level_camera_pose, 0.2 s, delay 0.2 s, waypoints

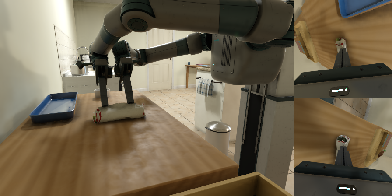R -69 179 670, 18 79 -59, 24 -62 -75, 2. L -167 184 652, 18 79 -59, -24 61 75, 2. Base. Camera 235, 0 24 97, 100 2 0
R483545418518579441524438425002 L458546413518579441476561575002 B500500500

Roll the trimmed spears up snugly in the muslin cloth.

R483546418519577439523436427002 L458548413519577439477564573001
